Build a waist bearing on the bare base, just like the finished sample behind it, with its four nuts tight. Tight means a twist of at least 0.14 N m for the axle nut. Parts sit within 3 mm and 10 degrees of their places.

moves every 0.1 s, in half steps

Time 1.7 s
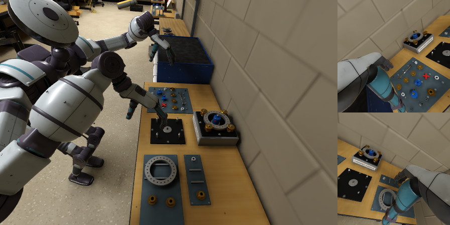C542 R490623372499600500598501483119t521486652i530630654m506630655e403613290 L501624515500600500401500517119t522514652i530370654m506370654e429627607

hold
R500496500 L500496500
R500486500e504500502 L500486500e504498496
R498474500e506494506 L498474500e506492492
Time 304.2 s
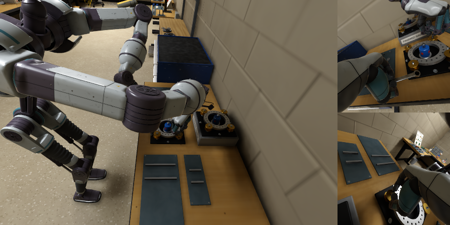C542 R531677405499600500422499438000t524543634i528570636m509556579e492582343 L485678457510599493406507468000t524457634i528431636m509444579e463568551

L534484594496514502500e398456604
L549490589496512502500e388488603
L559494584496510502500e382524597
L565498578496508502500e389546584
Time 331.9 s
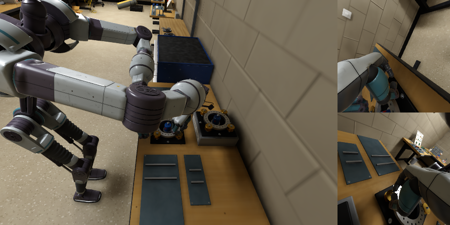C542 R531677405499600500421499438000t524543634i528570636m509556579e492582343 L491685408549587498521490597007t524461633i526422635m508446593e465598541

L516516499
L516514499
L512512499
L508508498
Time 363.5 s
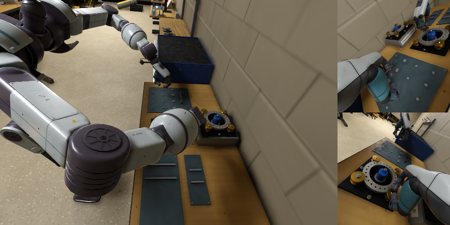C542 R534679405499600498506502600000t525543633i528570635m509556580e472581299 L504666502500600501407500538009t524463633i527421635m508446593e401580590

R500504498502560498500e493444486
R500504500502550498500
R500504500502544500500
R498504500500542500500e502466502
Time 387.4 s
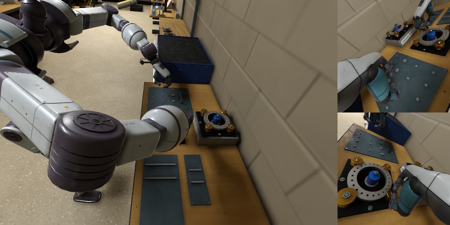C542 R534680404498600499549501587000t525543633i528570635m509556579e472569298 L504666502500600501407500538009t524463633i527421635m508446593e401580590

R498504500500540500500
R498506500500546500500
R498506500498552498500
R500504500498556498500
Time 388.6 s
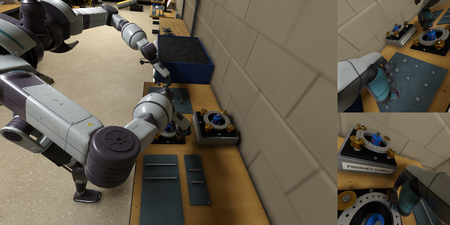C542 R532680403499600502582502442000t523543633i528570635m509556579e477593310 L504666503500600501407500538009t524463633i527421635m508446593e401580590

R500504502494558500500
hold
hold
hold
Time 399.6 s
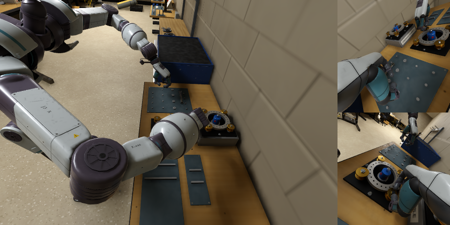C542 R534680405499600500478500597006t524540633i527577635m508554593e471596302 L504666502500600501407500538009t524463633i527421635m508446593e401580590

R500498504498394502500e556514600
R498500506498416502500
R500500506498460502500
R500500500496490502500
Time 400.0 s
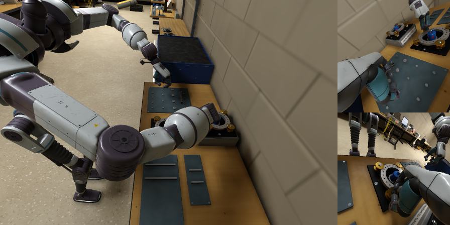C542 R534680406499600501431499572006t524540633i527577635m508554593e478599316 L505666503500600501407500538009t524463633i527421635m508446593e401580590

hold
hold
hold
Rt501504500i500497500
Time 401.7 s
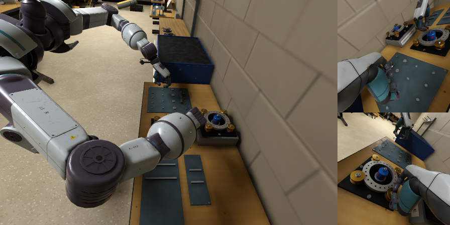C542 R534680405499600498508502600000t524544633i527571635m508554585e469594299 L504666502500600501407500538009t524463633i527421635m508446593e401580590

R500502500504568498500t501507497i500495498m500501497
R498502500502560498500e478490471
R498502500502558498500t502508496i501495498m500501497e473520474
R498502502500560498500t502509496m500500497e467554478
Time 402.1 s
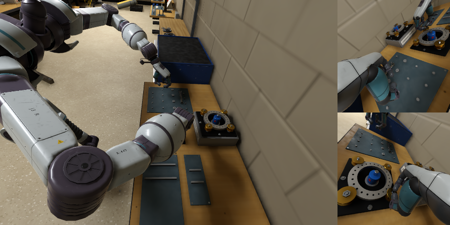C542 R534680404498600499549502587000t524543633i527570635m508555582e464591292 L505666502500600501407500538009t524463633i527421635m508446593e401580590

R498502502500562498500i501494497e463578486
R498502502500564498500m500500498e462590494
R500502502500568498500
R500502502500576498500
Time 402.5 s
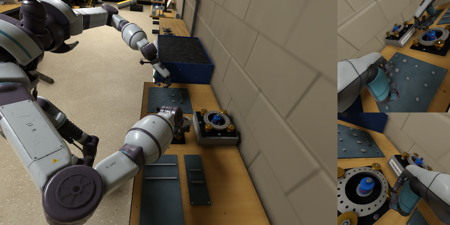C542 R534680403498600500583502556000t523543634i527570635m509555580e458606290 L504666502500600501407500538009t524463633i527421635m508446593e401580590

R500502502498582498500
R500502502498568498500
R502502504498536498500
Rt503510495m500501499
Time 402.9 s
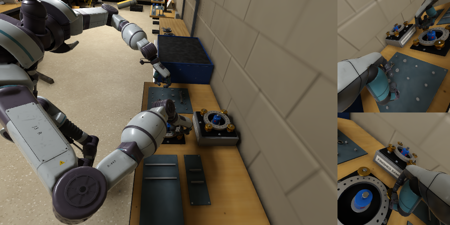C542 R533680403499600500598501522000t523543634i527570635m509555580e457614294 L504666502500600501407500538009t524463633i527421635m508446593e401580590

hold
hold
R504502506500498500500t502505498i501497499
R502500506500492500500t499500500i500499500m500499501
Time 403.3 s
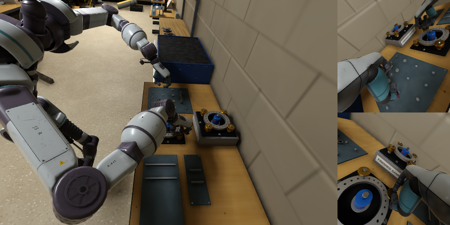C542 R533680403499600500597501523000t522543634i527570635m509556579e457614294 L504666502500600501407500538009t524463633i527421635m508446593e401580590

R502500506500484500500t500499500i500501500
R502502504498482500500
R500502500500488500500t501499500i500502500
R498502500500494500500t501499500i500502500
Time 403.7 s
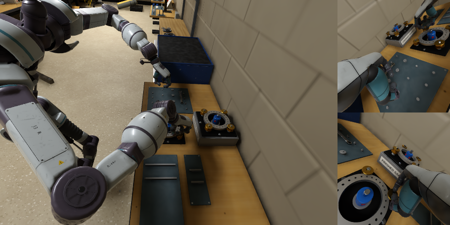C542 R533680404499600500595501532002t522541634i527571635m509555580e457613293 L505666503500600501407500538009t524463633i527421635m508446593e401580590

Rt501496500i499504500
Rt500497500i499505500m500500502
Rt501499500m500499507
Rm500498509
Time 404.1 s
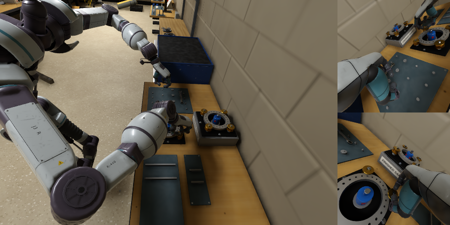C542 R533680404499600499594501533007t523539634i526576635m509554584e457613293 L505666502500600501407500538009t524463633i527421635m508446593e401580590

Rt501504500i500498501m500499511
R500500498500502500500t501507500i501496501
R498500498500504500500i501495500m500501504
Rt500499500i500494500
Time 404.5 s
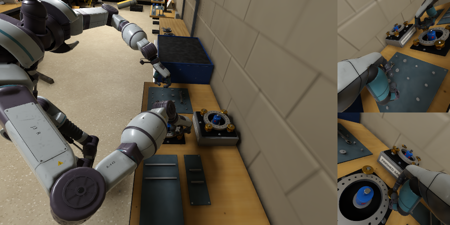C542 R533680404499600499595501531000t524543634i527572636m509554593e457613293 L505666502500600501407500538009t524463633i527421635m508446593e401580590

Rt500498499i500495499
Rt500499499i500499499
Rt501511495i502491494m500500498
Rt503522489i504482488m500499496
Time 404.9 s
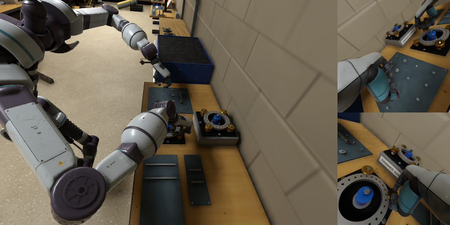C542 R533680404499600499595501531000t524543633i527570635m509554592e457613293 L505666502500600501407500538009t524463633i527421635m508446593e401580590

R500500500500506500500t505529483i506475482
R502500500500534500500m500500496
R504500500500564500500t505529482i506473481m500500496e518532541
R504500500500570500500m500500496
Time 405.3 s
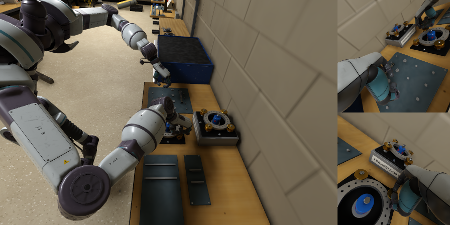C542 R533680404499600500600501503000t524543634i527570636m509554587e458617297 L504666502500600501407500538009t524463633i527421635m508446593e401580590

R504502500498560500500m500500496
R502502500498552500500t505530481m500500496
R502502500498550498500e519522545
R502502500498550498500m500500496
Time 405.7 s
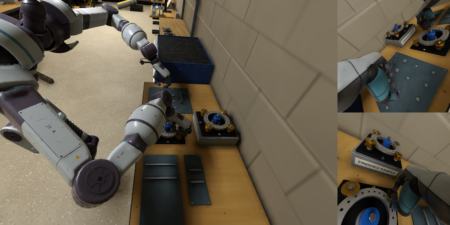C542 R533680404499600500594501467000t523543634i527570636m509554582e461623305 L504666502500600501407500538009t524463633i527421635m508446593e401580590

R504502500498550500500
R504502500498550500500
R502504500498550500500m500502498e519524551
R502504500498550500500
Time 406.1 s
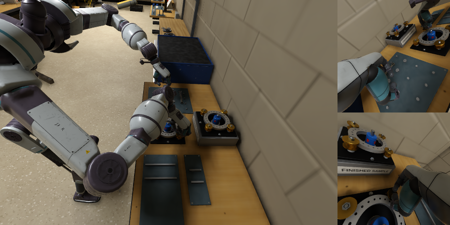C542 R532680404499600500578501437000t521543634i527570637m509555579e465628315 L504666503500600501407500538009t524463633i527421635m508446593e401580590

R502504498498548500500
R502504498498532500500
hold
hold
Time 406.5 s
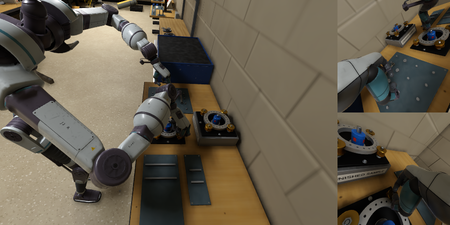C542 R532680404499600500565500424000t519543634i527570637m509556578e466631321 L504666503500600501407500538009t524463633i527421635m508446593e401580590

Rt508524486i504479485
Rt503509496i501492496
Rt500499500i500501500
hold
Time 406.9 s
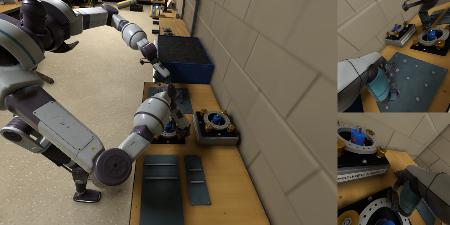C542 R532680404499600499565500424000t519542634i527570636m509556578e466631322 L504666503500600501407500538009t524463633i527421635m508446593e401580590

Rt500499500i500502500
R502502498t500499500i500502500
Rt500497500i499504500
Rt502494500i499507500m500499504
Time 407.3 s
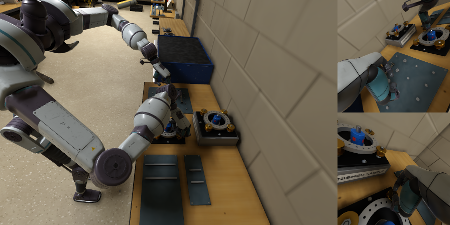C542 R533680404499600499565500424005t519540634i527574637m509556578e466631322 L505666502500600501407500538009t524463633i527421635m508446593e401580590

Rt504492499i499507499m500500507
Rt504496499m500500507
Rt503500499m500500508
Rt502503500m500500507
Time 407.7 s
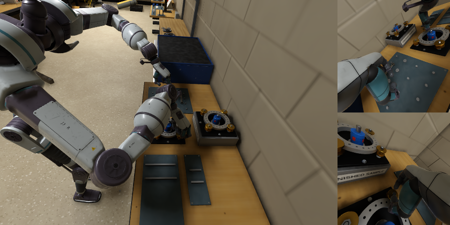C542 R533680403499600499565500424012t523535633i526579636m509555588e466631322 L505666502500600501407500538009t524463633i527421635m508446593e401580590

Rt501502500m500499506
R500498500500490500500
R500496500500476500500
R500490500500452500500m500500501e491468449
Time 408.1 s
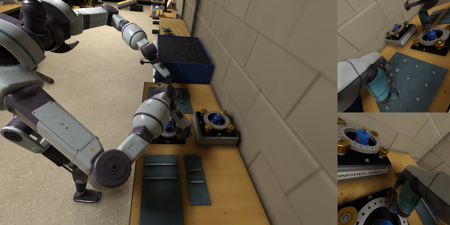C542 R533680404499600499573500432010t524537633i526580636m509554592e466630320 L505666503500600501407500538009t524463633i527421635m508446593e401580590

R496484498502430502500e484454425
R481468487502414502500e466440396
R459460478502404502500e447434377
R448452473504400500500e434426370
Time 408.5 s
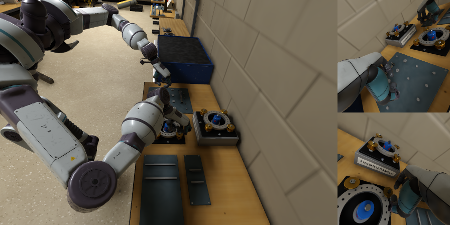C542 R528673401499600498599501487010t524537633i526580636m509554593e461619301 L505666502500600500407500538009t524463633i527421635m508446593e401579590

R438458470504398502500e427426375
R440458470504400502500e427424387
R442462470504402502500e431424406
R448466473506410502500e442430426
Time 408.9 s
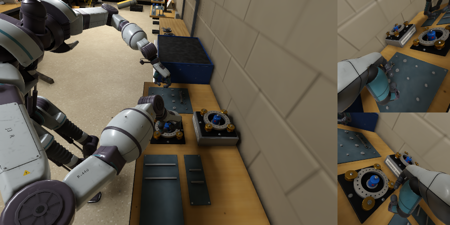C542 R516665395500600497584502554010t524537633i526580636m509554593e447604280 L505666502500600501407500538009t524463633i527421635m508446593e401580590

R451472475506418504500
R465480480504436502500
R477488487504456502500
R486498493502476504500
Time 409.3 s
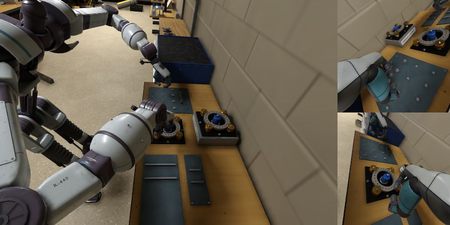C542 R509662392500600499556501583010t524537633i526580636m509554593e440595272 L504666502500600501407500538009t524463633i527421635m508446593e401580590

hold
R500500500502498502500
hold
hold
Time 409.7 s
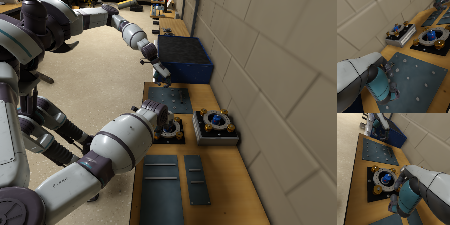C542 R509661391499600500554501584010t524537633i526580636m509554593e440595271 L505666502500600501407500538009t524463633i527421635m508446593e401580590

hold
B496501500
B488504500
B477508500
B466511501
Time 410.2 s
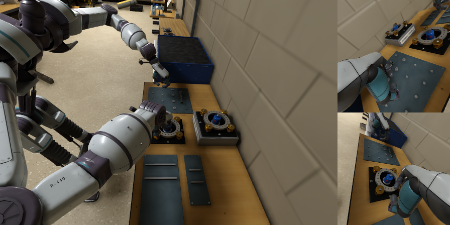C542 R505662392498600500554501584010t524537633i526580636m509554593e436595272 L501667503499600501407499538009t524463633i527421635m508446593e397580591

B456514501
B448517501
B442519500
B438520501
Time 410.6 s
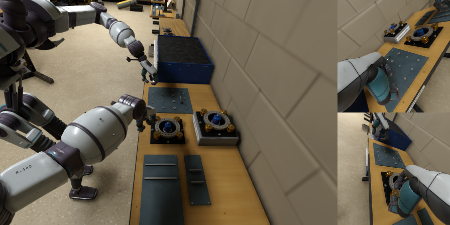C542 R484662399499600500554501584010t524537633i526580636m509554593e415595278 L479666510500600501407500537009t524463633i527421635m508446593e376580597

B435521501
B433522501
B433522500
B435521501
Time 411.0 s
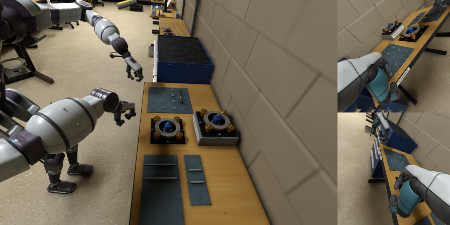C542 R456661406499600500554501584010t524537633i526580636m509554593e388595286 L451666517500600501407500537009t524463633i527421635m508446593e348580604

B439520501
B445518501
B452515500
B461512500
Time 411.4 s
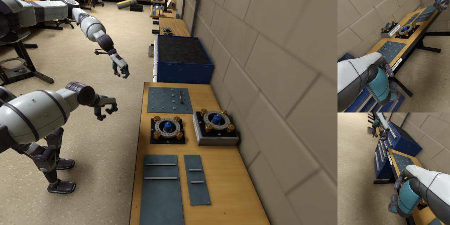C542 R432661413499600500554501584010t524537633i526580636m509554593e364595292 L427666524500600500407500537009t524463633i527421635m508446593e323580610

B470510500
B481507501
B491503501
hold
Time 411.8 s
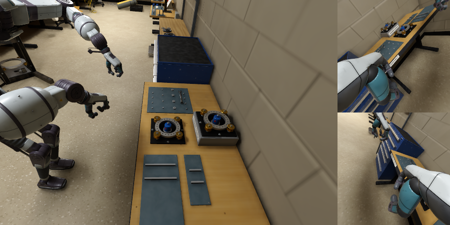C542 R423661416499600500554501584010t524537633i526580636m509554593e355595295 L417666527500600500407500537009t524463633i527421635m508446593e314580613

hold
hold
hold
hold
